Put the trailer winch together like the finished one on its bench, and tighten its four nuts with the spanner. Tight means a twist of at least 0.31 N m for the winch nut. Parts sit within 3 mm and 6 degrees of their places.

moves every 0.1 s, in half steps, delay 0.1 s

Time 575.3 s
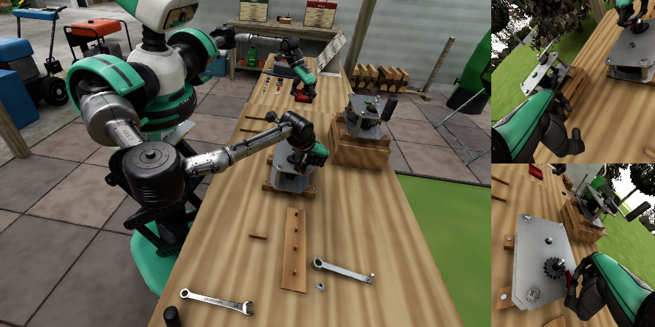C538 R546622393500600500577500563004t518533606i518558607m507545562r489543556l478542551e458577331 L560608491500600500424500565021t517478607i517428608m506456574r490460566l478461559e477566560

R500498500t500498500i500501500
R500496500t500497500i500502500
Rt500497501i500503500
R500492500t500496500i500504500
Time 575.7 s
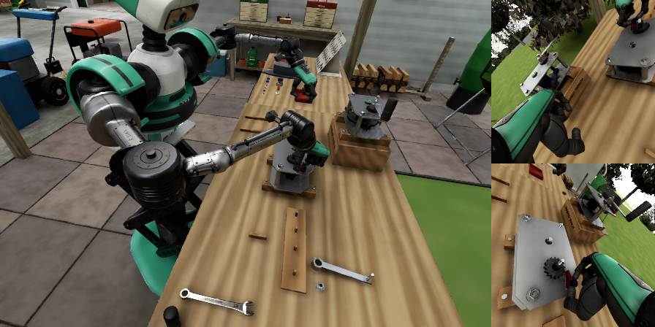C538 R546622393500600500577500563007t518530606i518560607m507545562r489543556l478542551e458577331 L560608491500600500424500565021t517478607i517428608m506456574r490460566l478461559e477566560

R500488498t500498500i499504500m500499504r500500503l500498503
R500478498m500498507r500499504l500499503
R499470496m500499508r500498507l501498506
R499468486500504500500m499500506l501500503
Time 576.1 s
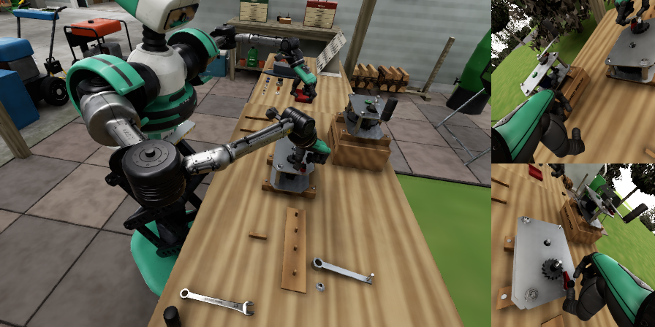C538 R546617392500600500577500563011t518528606i518565607m507543569r490541561l478540554e458575331 L560608491500600500424500565021t517478607i517428608m506456574r490460566l478461559e477566560

R500474469500508500500i500501501m499500505r500501503l500500503
R501486449500514500500r500500502l500500502
R502498435500518500500i500501500m500500502
R503506427500520500500r500499502
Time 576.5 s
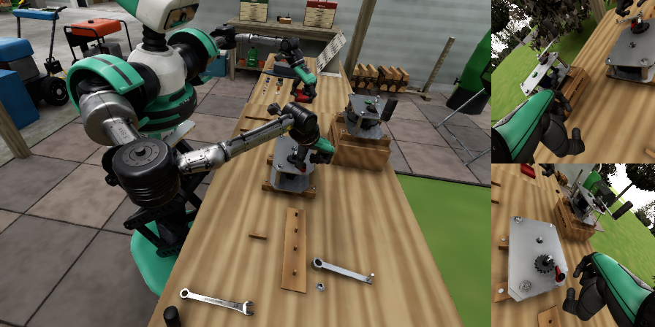C538 R546614385500600500582500558012t518528606i518566608m506543574r490541564l478540558e456574329 L560608491500600500424500565021t517478607i517428608m506456574r490460566l478461559e477566560

R501508427500520500500t499499500i499501500l501500501
R501508427500520500500e471496482
R501508427500520500500i500501500l500499501
R504508425500520500500t500499500l500499501
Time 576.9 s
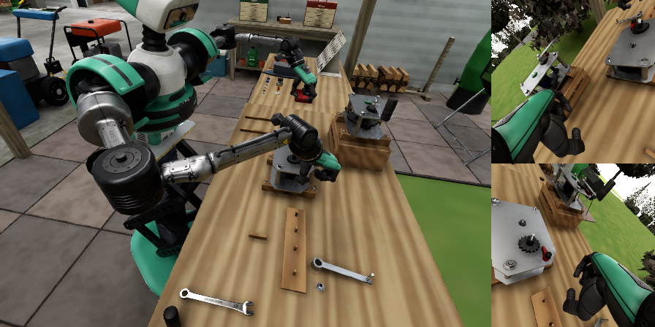C538 R547616368500600500590500544013t517527606i517567608m506543574r490540566l479540559e449574324 L560608491500600500424500565021t517478607i517428608m506456574r490460566l478461559e477566560

R504510425500522502500
R504508425500522500500
R503508429498520500500
R503514429498520500500
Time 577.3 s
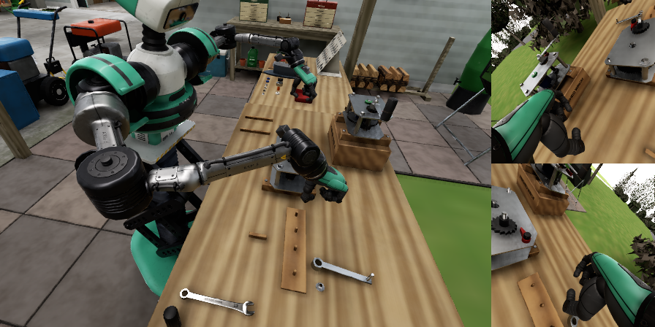C538 R548618355500600501595500531014t517526606i517567608m506543574r490540566l479539560e445575322 L560608491500600500424500565021t517478607i517428608m506456574r490460566l478461559e477566560

R500518433500520500500
R498526433500520500500e483502491
R498532435500518500500
R499536437500518500500
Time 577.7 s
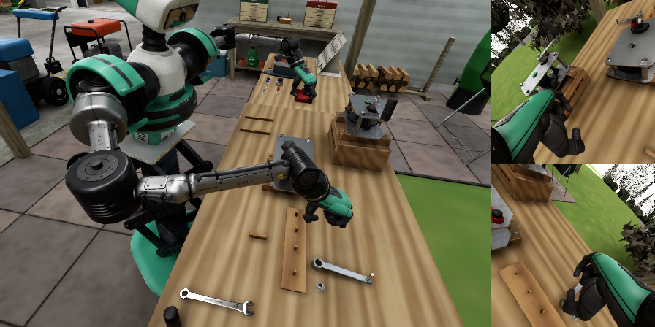C538 R548623339500600500599500516014t517526606i517567608m506543574r490540566l479539560e441576320 L560608491500600501424499565021t517478607i517428608m506456574r490460566l478461559e477567560

R499534437500518500500
R497536436498518500500
R495536436498518500500
R497538438500518500500
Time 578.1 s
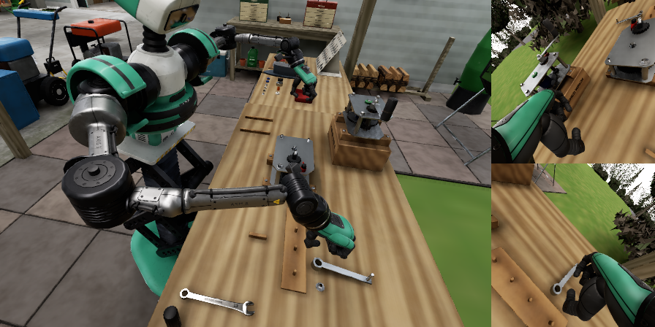C538 R547631326500600500600500504014t517526606i517567608m506543574r490540566l479539560e439578320 L560608491500600500424500565021t517478607i517428608m506456574r490460566l478461559e477566560

R498540445500516500500
R499546459498510500500
R498550475498504500500e504510503
R501546486
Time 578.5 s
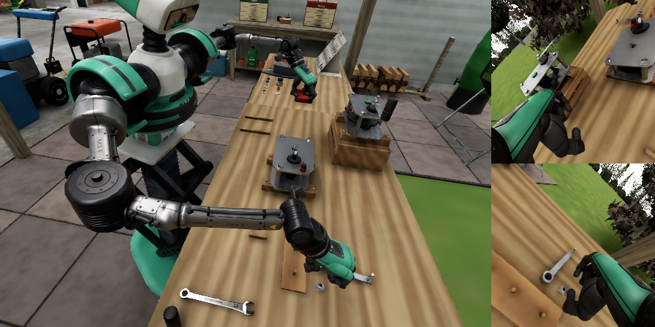C538 R547640317499600500600501496014t517526606i517567608m506543574r490540566l479539560e440581320 L560608491500600501424500565021t517478607i517428608m506456574r490460566l478461559e477566560

R499538494
R500528498
R500516498
R500506498500502500500
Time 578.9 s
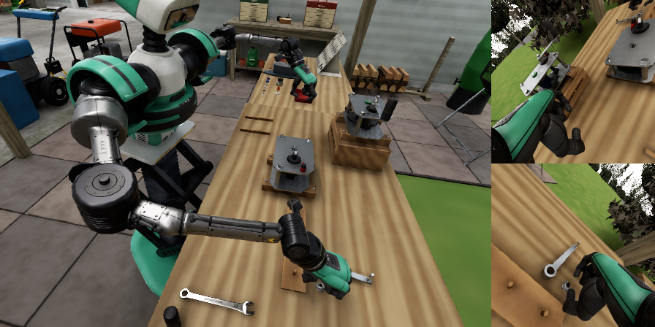C538 R547646316500600500600500496014t517526606i517567608m506543574r490540566l479539560e440583321 L560608491500600501424500565021t517478607i517428608m506456574r490460566l478461559e477566560

R498502500
hold
hold
R502504500
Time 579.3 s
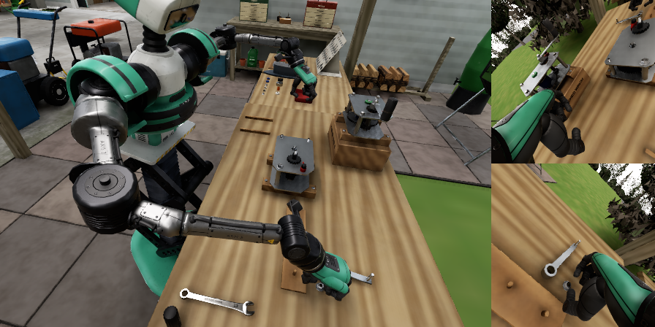C538 R547646316499600500600501495014t517526606i517567608m506543574r490540566l479539560e440583321 L560608491500600500424500565021t517478607i517428608m506456574r490460566l478461559e477566560

R502508498500502500500
R502512500
R502514500500502500500
R502516500
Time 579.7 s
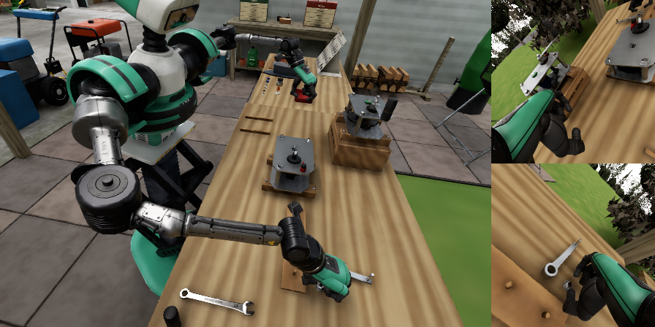C538 R547648316499600500600501494014t517526606i517567608m506543574r490540566l479539560e441584321 L560608491500600500424500565021t517478607i517428608m506456574r490460566l478461559e477566560

R500514500
R500512500
R500510500
R500506500
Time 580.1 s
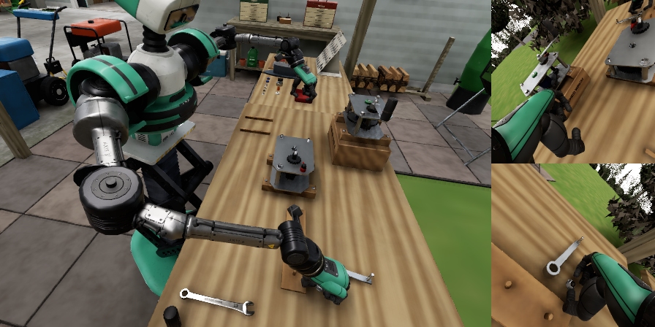C538 R548652316499600500600501494014t517526606i517567608m506543574r490540566l479539560e442585322 L560608491500600500424500565021t517478607i517428608m506456574r490460566l478461559e477566560

R500504502
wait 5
R498502500
hold
hold
hold
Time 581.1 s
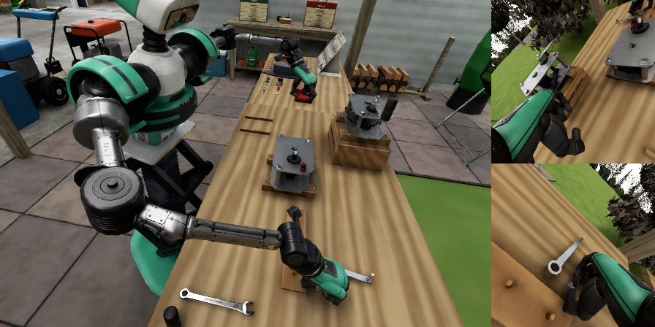C538 R548652316499600500600501494014t517526606i517567608m506543574r490540566l479539560e442586322 L560608491500600500424500565021t517478607i517428608m506456574r490460566l478461559e477566560

Rt501499501
R500502500
hold
Rt500498500
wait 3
Rt501504501i501495500
hold
Ri500495500
Rt500503500i500495500
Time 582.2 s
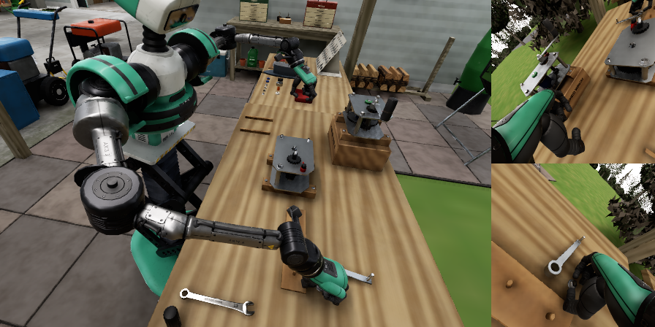C538 R547652316499600500600501494009t517529607i518563608m506543574r490540566l479539560e442586322 L560608491500600500424500565021t517478607i517428608m506456574r490460566l478461559e477566560

Rt500503500i500495500
Rt500503500i501495500
Ri500499500
Rt500501499i500498499l500500499
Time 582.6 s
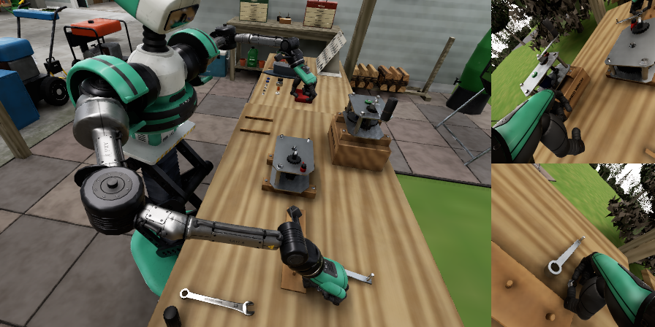C538 R548652316499600500600501494005t517531607i518559609m506543574r490540566l479539560e442586322 L560608491500600500424500565021t517478607i517428608m506456574r490460566l478461559e477566560

Rt500502498i500496498m500500497r500500497l501500497
hold
R500502498t501503499i501496499m500500497r500500497l501501497
Rt500502499m500500497r500500497l500500498
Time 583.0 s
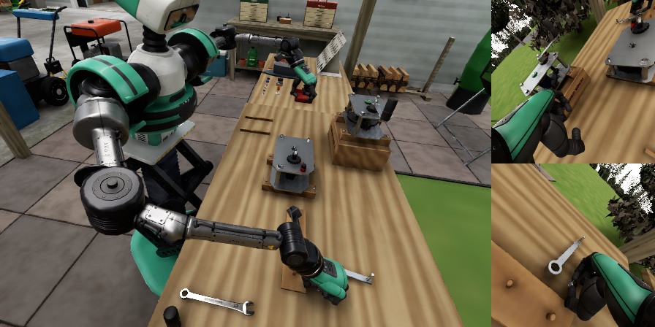C538 R548652316499600500600501494003t517532606i518558607m506543571r490540563l479539557e442586322 L560608491500600500424500565021t517478607i517428608m506456574r490460566l478461559e477566560

Rm500500497l500500498
Rt500503498m500500497r500501497l500501498
Ri500496498m500500497
Rr500501498l500501498
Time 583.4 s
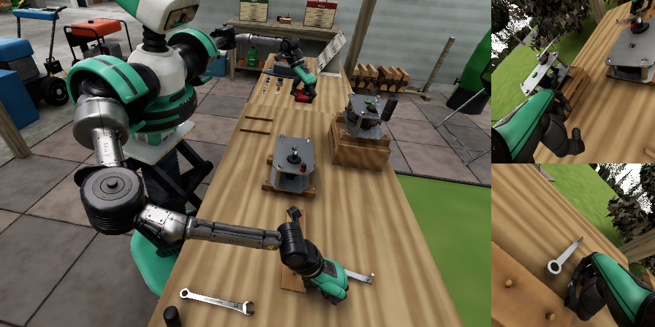C538 R548652316500600500600500494003t518533606i519558608m506543568r490541560l479540554e442586322 L560608491500600500424500565021t517478607i517428608m506456574r490460566l478461559e477566560

Rm500501498r500501498
R500502500l500501499
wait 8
R500500500
R500496500
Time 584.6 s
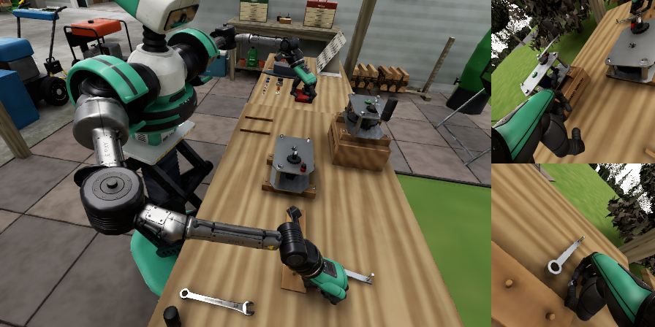C538 R548652316500600500600500494003t518533606i518558608m506544565r490542558l478541552e442586322 L560608491500600500424500565021t517478607i517428608m506456574r490460566l478461559e477566560

R500490500
R502484500
R500482500
R500482500
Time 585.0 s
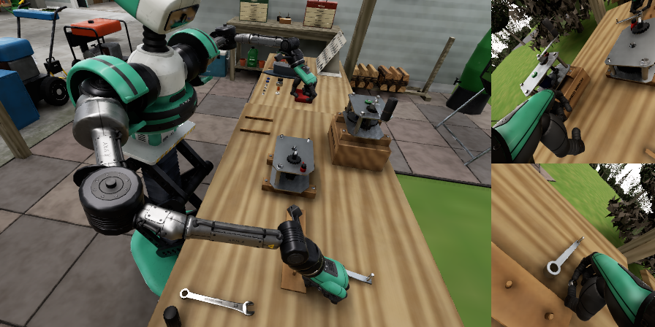C538 R548650316499600500600501494003t518533606i518559608m506544565r490542558l478541552e441585321 L560608491500600501424500565021t517478607i517428608m506456574r490460566l478461559e477566560

R500482500
R500482500
R500484500
R500486500
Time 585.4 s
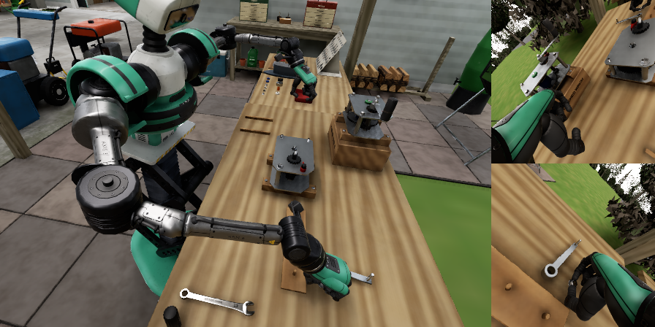C538 R548647316499600500600501494003t518533606i518559608m506544565r490542558l478541552e441584321 L560608491500600500424500565021t517478607i517428608m506456574r490460566l478461559e477566560

R500490500
R498492500
hold
hold
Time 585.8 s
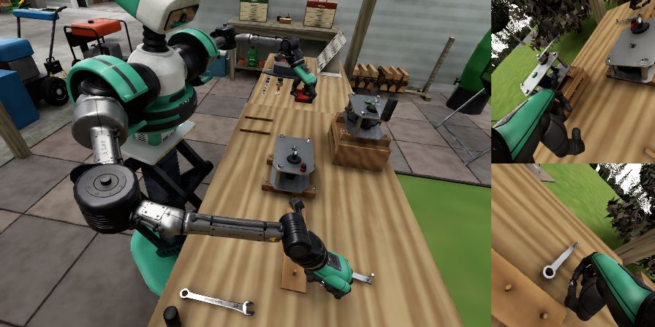C538 R548645316499600500600501494003t518533606i518559608m506544565r490542558l478541552e441583321 L560608491500600500424500565021t517478607i517428608m506456574r490460566l478461559e477566560

hold
R504504499
R507508497
R509512496
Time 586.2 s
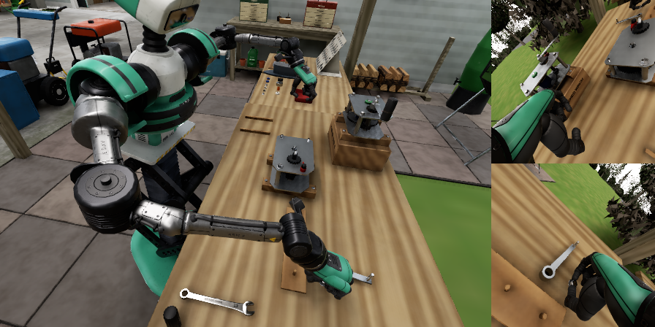C538 R548646316499600500600501494003t518533606i518559608m506544565r490542558l478541552e441584321 L560608491500600500424500565021t517478607i517428608m506456574r490460566l478461559e477566560

R511516496
R511518498t499501499i501495497m500500499r500501499
R509518498
R509516498
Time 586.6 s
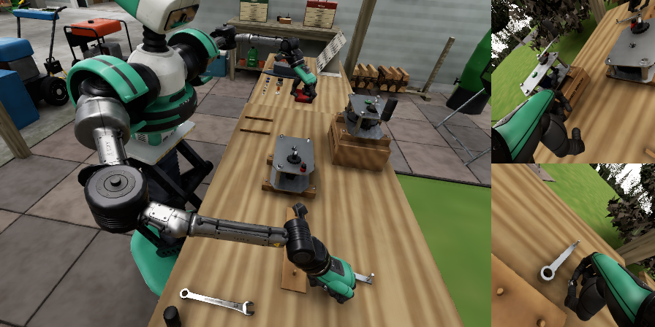C538 R550649315499600500600501494003t518533606i518558608m506544565r490542557l478541552e443585322 L560608491500600501424500565021t517478607i517428608m506456574r490460566l478461559e477566560

R507514497
R502510498
R500508500
hold
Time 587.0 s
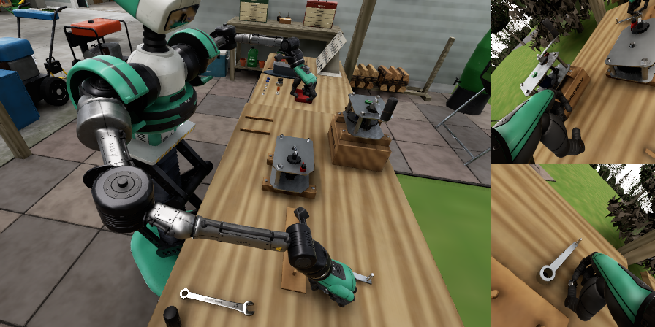C538 R551652315499600500600501494003t517533606i518558608m506544564r490543557l478541552e445586324 L560608491500600500424500565021t517478607i517428608m506456574r490460566l478461559e477566560

Ri501496498
R500500500t500501500i500499500
Rt500499500i500501500
Rt500498500
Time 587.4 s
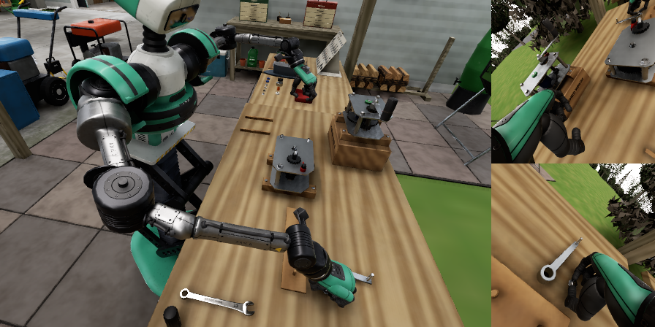C538 R551652315499600500600501494003t517533607i518559608m506544564r490543557l478541552e445587324 L560608491500600500424500565021t517478607i517428608m506456574r490460566l478461559e477566560

Rt500497500i500502500
Rt500494500i499507500m500499503r500499502l500499502
Ri499508500m500500506r500498504l500498504
Rm500500506r500500504l500500503
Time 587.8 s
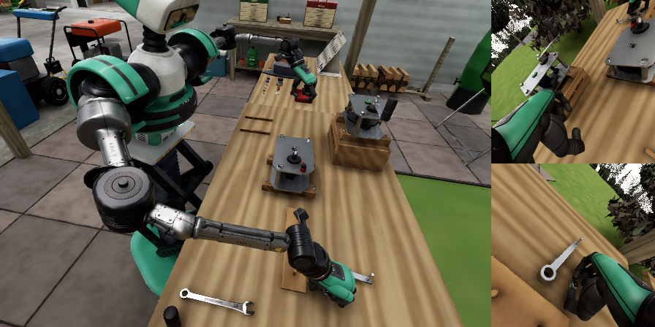C538 R551652315499600500600501494012t517527606i518565608m506544567r490541559l478540554e445587324 L560608491500600500424500565021t517478607i517428608m506456574r490460566l478461559e477566560

Rm500500506r500500504l500500503
Ri500501500
Rm500500503r500500502l500500502
Rr500500502
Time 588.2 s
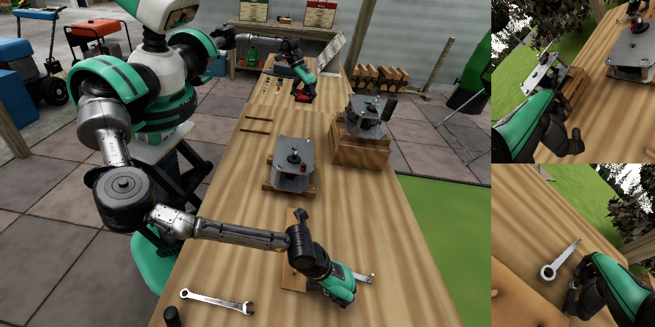C538 R551652315499600500600501494015t517526606i517568608m506544574r490542564l478540558e445587324 L560608491500600500424500565021t517478607i517428608m506456574r490460566l478461559e477566560

Rm500500501
Rr500499502l501499502
hold
Rr500499501
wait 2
R498500498500494500500
R499498496500488498500
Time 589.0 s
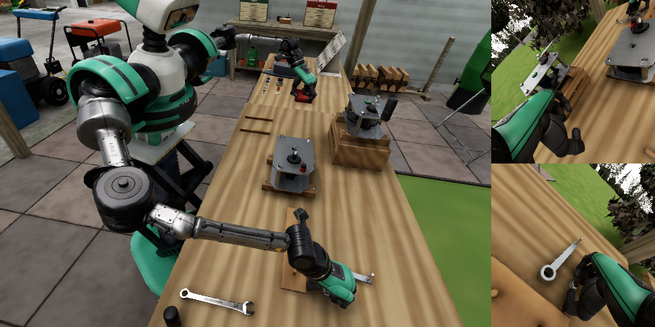C538 R551652315499600500600501495015t517526606i517568608m506544574r490540566l479539560e445587324 L560608491500600500424500565021t517478607i517428608m506456574r490460566l478461559e477566560

R499498494500486498500
R499500492500488500500
R499502496500492500500
R498500498500496500500
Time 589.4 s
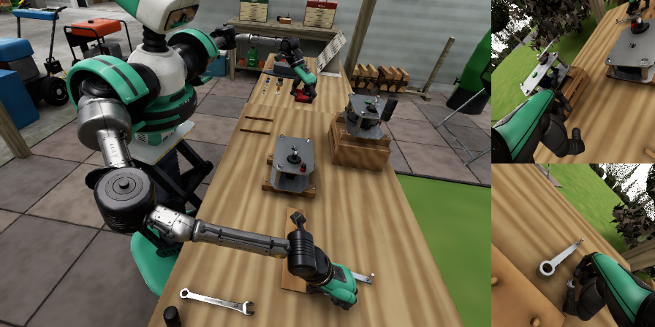C538 R551652313500600500600500503015t517526606i517568608m506544574r490540566l479539560e446587324 L560608491500600500424500565021t517478607i517428608m506456574r490460566l478461559e477566560

hold
R500498500
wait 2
R500502500
hold
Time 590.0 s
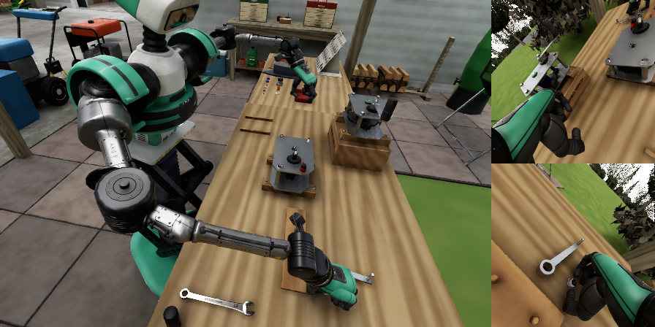C538 R551652313500600500600500504015t517526606i517568608m506544574r490540566l479539560e446588324 L560608491500600500424500565021t517478607i517428608m506456574r490460566l478461559e477566560

R500502500
R500502500
R500504500
hold
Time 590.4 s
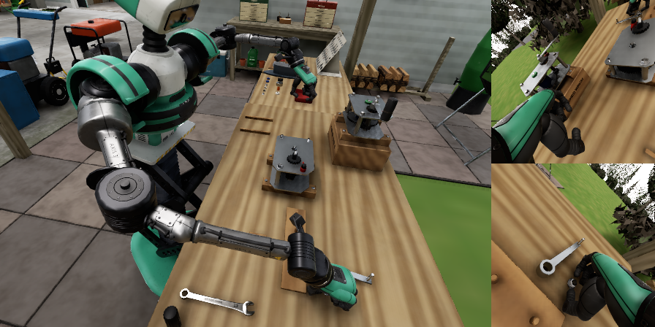C538 R551653313500600500600500504014t517526606i518567607m506544574r490540566l479539560e446588325 L560608491500600500424500565021t517478607i517428608m506456574r490460566l478461559e477566560

hold
R498504500
hold
Ri499501501
hold
Rt500503500i500498501
Rt500505500i500496500
Ri500495500
R498502500i500495500
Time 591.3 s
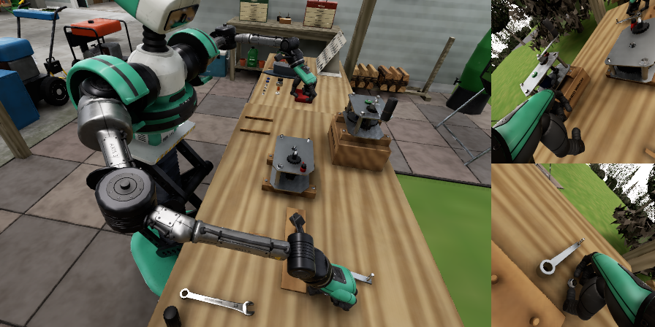C538 R551653314500600500600500504011t517528606i517566607m506544574r490540566l479539560e446588325 L560608491500600500424500565021t517478607i517428608m506456574r490460566l478461559e477566560

Ri500496500
Rt500502500i500496500
R500504500t500498500i500499500
Rt501501499i501498499m500500498r500500498l500500498
R498502500i501497499m500500497r500500497
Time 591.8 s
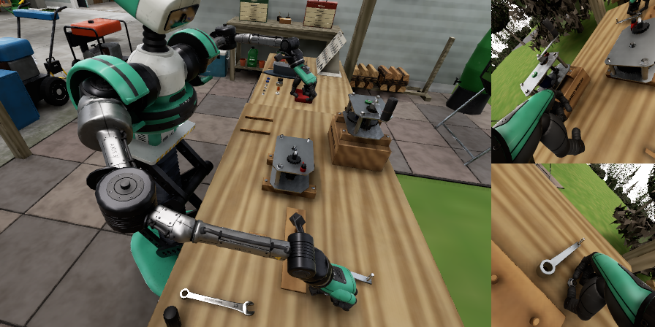C538 R551653314500600500600500504007t517530606i518562607m506544574r490540566l479539560e446588325 L560608491500600500424500565021t517478607i517428608m506456574r490460566l478461559e477566560

R498502500t501504499m500500497r500500497l501500497
Ri500496499m500500497r500500497
Rm500500497r500500497l500500498
Rm500500497r500500497l500500498
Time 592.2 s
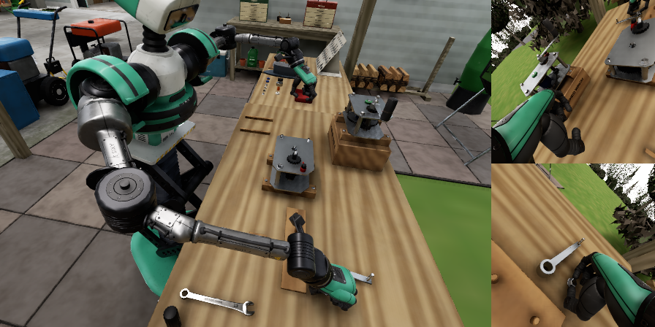C538 R551653314500600500600500504007t518531606i518562607m506544570r490540562l479540556e446588324 L560608491500600500424500565021t517478607i517428608m506456574r490460566l478461559e477566560

Rm500500497r500500497l500500498
hold
Rt500503498m500500497r500501498l500501498
hold
hold
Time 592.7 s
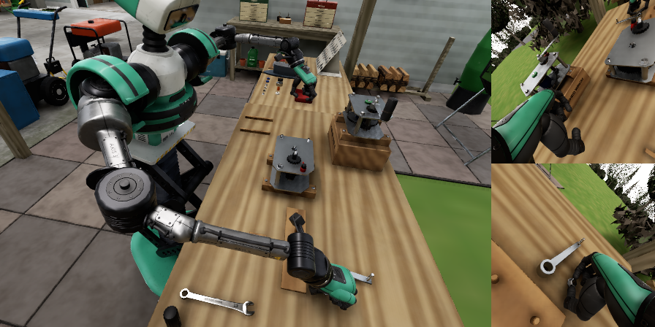C538 R551653314500600500600500504007t518531606i518562608m506544565r490541558l479540553e446588325 L560608491500600500424500565021t517478607i517428608m506456574r490460566l478461559e477566560

R500500500m500501499r500501499l500501499
R500496500
R500492498
R500486498
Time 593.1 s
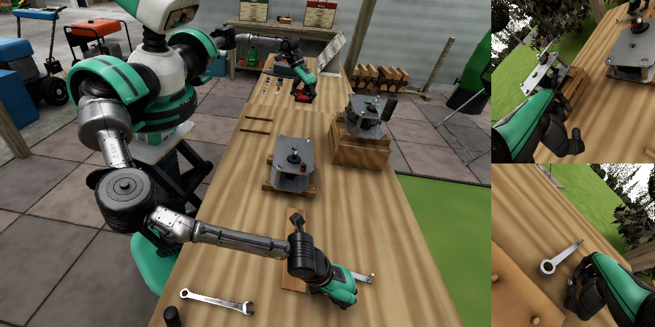C538 R551652313500600500600500504007t518531606i518562608m506545564r490542557l478541552e446588324 L560608491500600501424499565021t517478607i517428608m506456574r490460566l478461559e477566560

R500482500
R500482502t499501499m500500501
R500482502i501496498m500499502r499500501l500499501
R500482500m500499503r500500502l501499502
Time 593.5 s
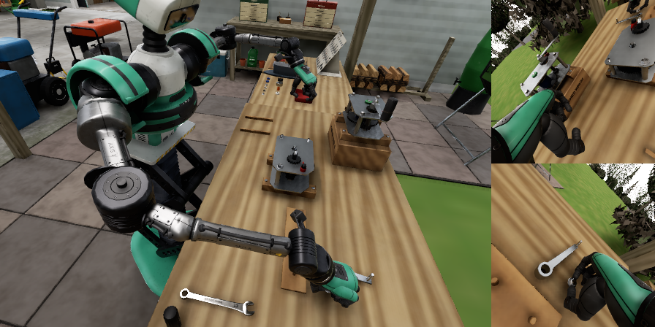C538 R551649314500600500600500504007t518531606i518562608m506545565r490542557l478541552e445587324 L560608491500600500424500565021t517478607i517428608m506456574r490460566l478461559e477566560

R500484500
R500486500r500500502
R500490500
R500492500
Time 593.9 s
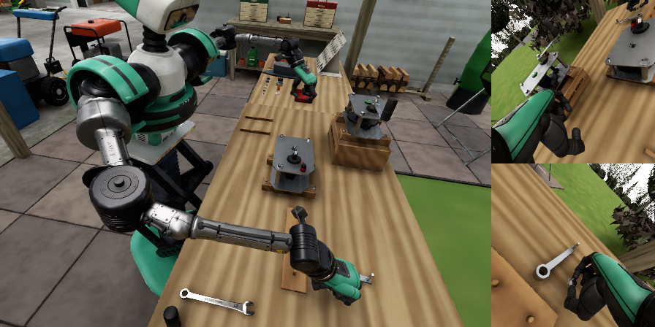C538 R551646313500600500600500504007t517531606i518562608m506544567r490541560l479540554e445586323 L560608491500600500424500565021t517478607i517428608m506456574r490460566l478461559e477566560

hold
hold
hold
R499496504
R499492508
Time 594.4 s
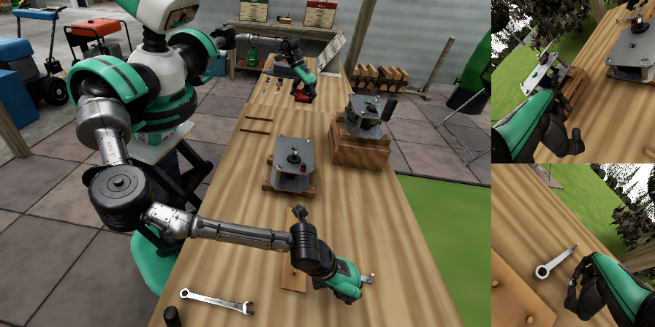C538 R551645313500600500600500504007t517531606i518562608m506544567r490541560l479540554e445585323 L560608491500600500424500565021t517478607i517428608m506456574r490460566l478461559e477566560

R497482514
R496474520
R495462530500498500500
R495454536
